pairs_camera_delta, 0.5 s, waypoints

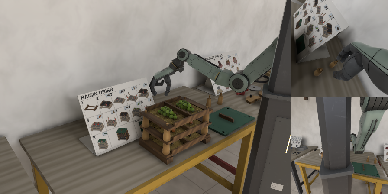R 90 -26 1603, -2 92 39, -99 -8 12, 46, tips 19 24 149, 31 89 150, 8 89 150, -13 48 79. Base. Camera 782, 1 -91 -41

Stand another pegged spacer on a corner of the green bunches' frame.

position x=-57 y=+28 z=+31 rotation rx=+1.2 ry=+7.1 rz=+2.4 grip=-9 thumb thumb_x=+0 thumb_y=+6 thumb_z=+0 index index_x=+0 index_y=-4 index_z=+0 middle middle_x=+0 middle_y=-4 middle_z=+0 ring ring_x=+0 ring_y=+0 ring_z=+1 | base forward=+0 left=+0 turn_left=+0.1
